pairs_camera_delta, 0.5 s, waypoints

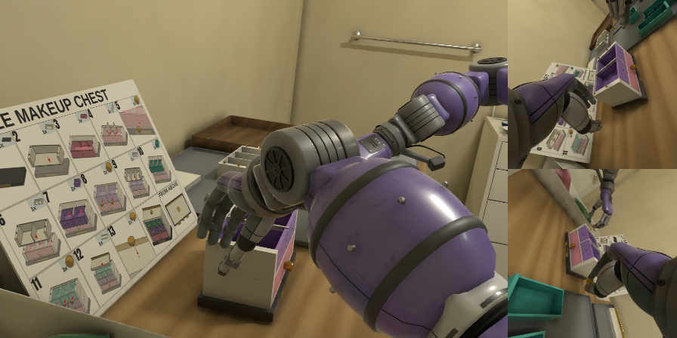R 134 52 898, -59 74 34, -59 -10 -80, 2, tips 15 34 124, 16 58 126, 6 45 62, -10 43 56. L -37 102 627, -44 80 40, 14 50 -86, 36, tips 15 -21 124, 21 -73 125, 4 -72 125, -13 -72 121. Base. Camera 426, 9 -94 -32

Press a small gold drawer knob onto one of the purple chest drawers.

R: position x=-41 y=+50 z=-136 rotation rx=+24.6 ry=-23.0 rz=+7.8 grip=-2 thumb thumb_x=+1 thumb_y=+15 thumb_z=-5 index index_x=+3 index_y=-17 index_z=-7 middle middle_x=+0 middle_y=-1 middle_z=+1 ring ring_x=+0 ring_y=-1 ring_z=+1 | L: position x=+0 y=+0 z=+0 rotation rx=+0.1 ry=+0.0 rz=+0.0 grip=+1 thumb thumb_x=+0 thumb_y=+1 thumb_z=+0 index index_x=+0 index_y=+0 index_z=+0 middle middle_x=+0 middle_y=+0 middle_z=+0 ring ring_x=+0 ring_y=+0 ring_z=+0 | base forward=+0 left=+0 turn_left=+0.0
